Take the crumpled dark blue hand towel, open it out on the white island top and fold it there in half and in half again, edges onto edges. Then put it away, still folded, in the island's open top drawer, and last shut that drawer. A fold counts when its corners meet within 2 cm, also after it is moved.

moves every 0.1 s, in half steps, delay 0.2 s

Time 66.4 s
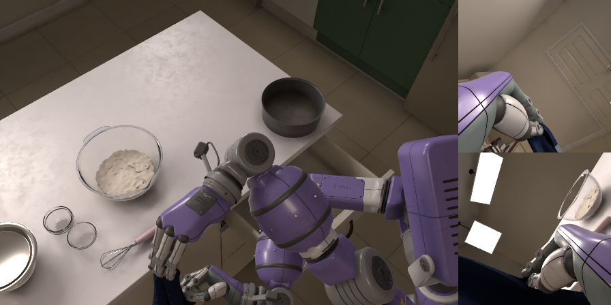C555 R478741322412482455455500589000t513539625i526546624m505552627r490541558e544741391 L476659310456571444544571556000t513460625i520451625m503450626r488453622e559681311

hold
Rr500502499
hold
hold
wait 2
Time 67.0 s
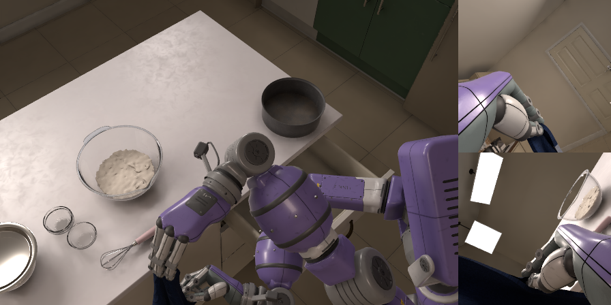C555 R478741322412482455455500589000t513539625i526546624m505552627r490543556e544741391 L476659310456571444544571556000t513460625i520451625m503450626r488453622e559681311

hold
hold
hold
hold
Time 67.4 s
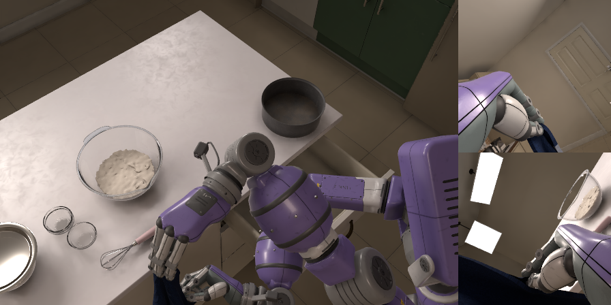C555 R478741322412482455455500589000t513539625i526546624m505552627r490543555e544741391 L476659310456571444544571556000t513460625i520451625m503450626r488453622e559681311

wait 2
R491492520497500501500 L502500507502506501500
R484482539494498505500 L507500513504512501500
R479474552492498506500 L511500512504516499500
R481470553492498506500 L512500514504516499500
R484468558491498508500 L512500516504518499500
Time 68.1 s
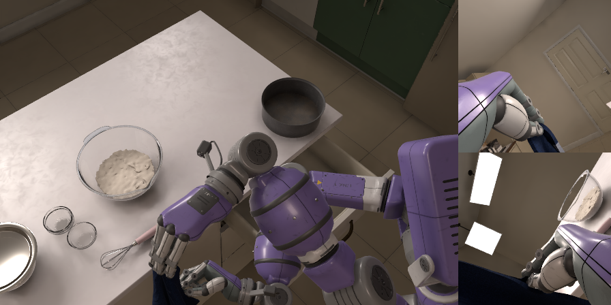C555 R476739326413480455454501589000t513539625i526546624m505552626r490543555e545740394 L476659312454571447546570555000t513460625i520451625m503450626r488453622e557679304

R489466562493498508500 L511500518504518499500
R495464563495498509500 L512500516506518500500
R498458566496498511500 L514500517506520500500
R505454571496498511500 L513500519506522500500
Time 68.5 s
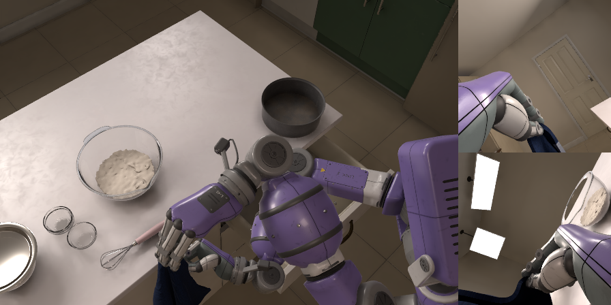C555 R473732338415473455453504588000t513539625i526546624m505552626r490543555e549737404 L478659315448573455552569550000t513460625i520451625m503450626r488453622e556675294

R511452573498498512500 L513500519504522499500
R519450571502498513500 L512500521506522500500
R525448575504498514500 L512500521506522500500
R532446577506498514500 L512500521506524500500
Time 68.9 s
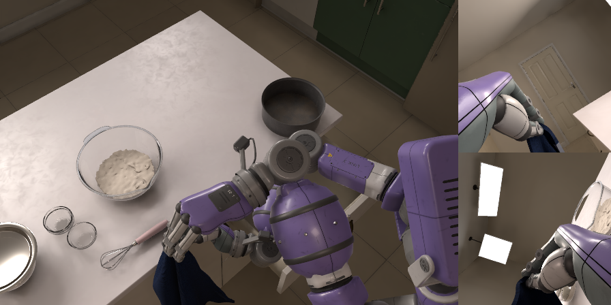C555 R474723352418466455451502587000t513539625i526546624m505552626r490543555e555734416 L481659320442574466559567544000t513460625i520451625m503450626r488453622e555674286

R539442577508498515500e566472565 L514500521506524500500
R545440575510500514500e572472563 L514502521506524500500
R550438574513500512500e581472561 L514502523506524500500
R555438572515500511500 L514502523506524500500
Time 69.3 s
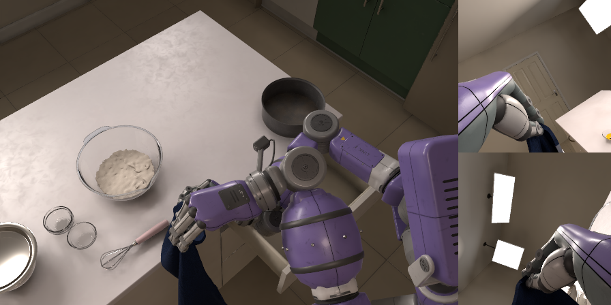C555 R480711367422460452450493586000t513539625i526546624m505552626r490543555e567729429 L483660324437575479566565537000t513460625i520451625m503450626r488453622e554673280

R561436572520500510500 L514500523506526500500
R564436569522500509500 L514500523506526500500
R567438565525498508500 L514500521506526500500
R567442561525500506500 L514502523508526501500
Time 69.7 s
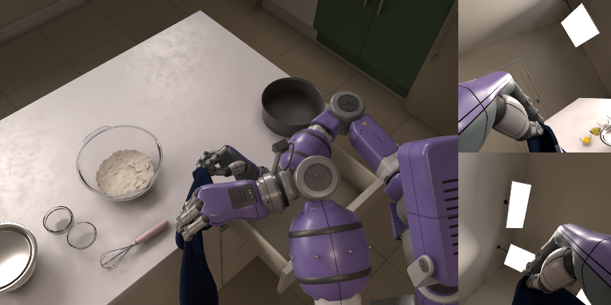C555 R492699382425460448451480585000t513539625i526546624m505552626r490543555e585724441 L486660330435575494571564528000t513460625i520451625m503450626r488453622e553675274

R564444556528500505500 L512502521508526501500
R550458541522502503500 L510500516504520501500
R531474522515500500500 L505500510502512501500
R519484514509500499500 L502502507502508501500
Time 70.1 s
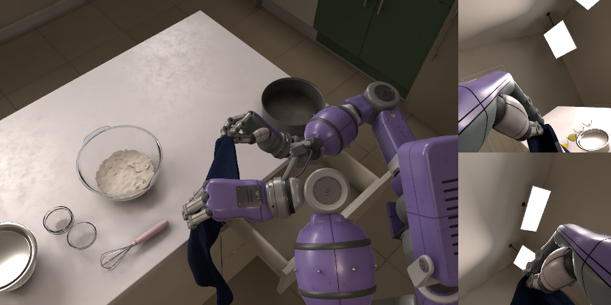C555 R505686395427467441452462580000t513540625i526546624m505552626r490543555e609723448 L489660335435575510575563517000t513460625i520451625m503450626r488453622e551677269

R516484516508500501500 L500502506503508499500
R517486514508502501500 L505498506502508501500
R518486516509502499500 L505498506502508501500
R520484517511502499500e536486499 L504500508502508501500e497502495
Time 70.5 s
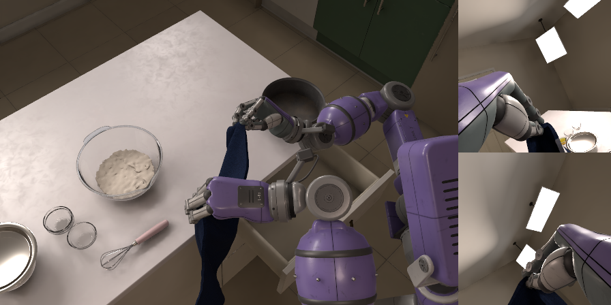C555 R511682399426472438453456576000t513540625i526546624m505552626r490543555e617724448 L490660337436575516576563512000t513460625i520451625m503450626r488453622e550678267

R528476524516502497500e554468496 L505502512504512499500e497504491
R541468530525504495500e574454490 L510502516504518499500
R551460531530504493500e587450483 L512502516504520499500
R553458531534506492500e590442474 L512500521506524500500
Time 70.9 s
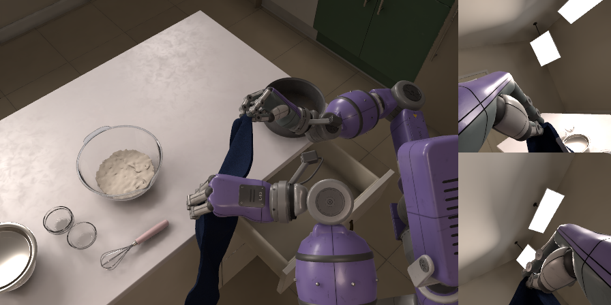C555 R515679403425478437453451573000t513540625i526546624m505552626r490543555e625722448 L490660339437574522577563508000t513460625i520451625m503450626r488453622e550679266

R550462533535506488500e587434464 L512500523506526500500
R549464532536508486500e583432457 L512502523506526502500
R545468531535510484500 L512502521508524502500
R542472528535514482500 L510504522506524500500
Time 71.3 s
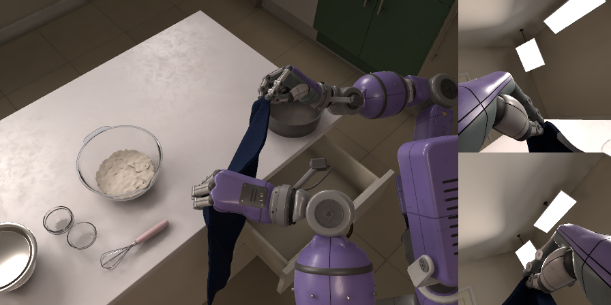C555 R525672409422498438452438562000t514540625i526546624m505551626r490543555e643709443 L493661344442573535578563498000t513460625i520451625m503450626r488453622e548682263

R538476527533514481500 L510500522506524500500
R535480523534514479500e540460458 L508502521506524500500
R533482523534516479500e533466462 L510502520506524500500
R531484522532518479500e525472468 L509502519506522500500
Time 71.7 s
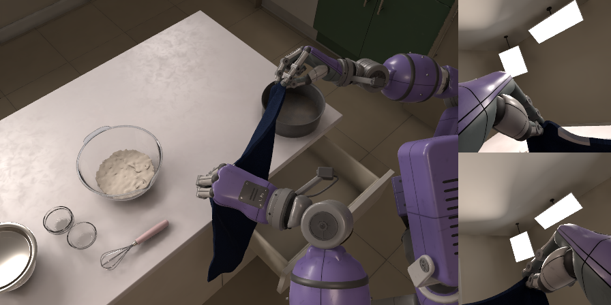C555 R534667416418523447448430550000t514540625i526546624m505551626r490543555e655698433 L496661349448571547576564488000t513460625i520451625m503450626r488453622e546686261

R529484520530520478500e522474471 L509500519506522502500
R528486517528520477500e517478474 L509502519506522502500
R527488513527520479500e514480477 L509502519506520500500
R528488511526520479500e512480476 L507502519504520499500
